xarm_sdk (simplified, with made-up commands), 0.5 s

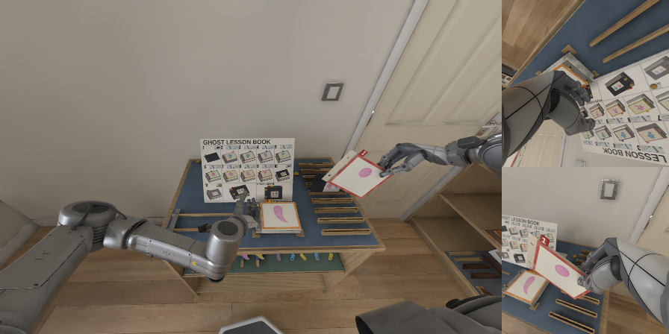R 433 -513 1097, 7 53 -85, 98 -18 -3, 0, tips 17 42 134, 25 58 135, 7 57 135, -11 55 131. L 517 -87 968, 95 -30 4, 10 41 91, 37, tips 14 -25 134, 26 -77 135, 7 -77 135, -11 -44 71. Base. Head -12 41. Camera 136 -20 1465, 73 -15 -66, -20 -98 0
right.set_servo_cartesian([432.9, -512.9, 1096.8, -178.3, -32.2, 79.0])
right.set_gripper_position(0)
right.move_thumb(17.2, 42.1, 133.8)
right.move_index(24.8, 58.4, 135.5)
right.move_middle(6.7, 56.9, 135.1)
right.move_ring(-11.2, 55.4, 130.7)
left.set_servo_cartesian([517.2, -87.3, 967.7, 87.7, 24.7, 71.3])
left.set_gripper_position(300)
left.move_thumb(14.3, -24.6, 133.9)
left.move_index(25.6, -77.4, 135.4)
left.move_middle(7.1, -77.4, 135.5)
left.move_ring(-10.7, -43.8, 71.4)
base.move(0.0, 0.0, 0.0)
head.move(-11.8, 41.5)

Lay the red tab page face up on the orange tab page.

right.set_servo_cartesian([455.4, -476.7, 1099.0, -174.6, -38.2, 77.6])
right.move_thumb(19.0, 65.3, 123.9)
right.move_index(22.4, 45.0, 129.8)
right.move_middle(5.8, 50.3, 132.1)
right.move_ring(-11.1, 53.1, 129.7)
left.set_servo_cartesian([521.0, -88.4, 975.9, 78.0, 9.8, 58.3])
left.set_gripper_position(301)
left.move_thumb(14.8, -24.3, 133.9)
left.move_ring(-10.7, -43.7, 70.6)
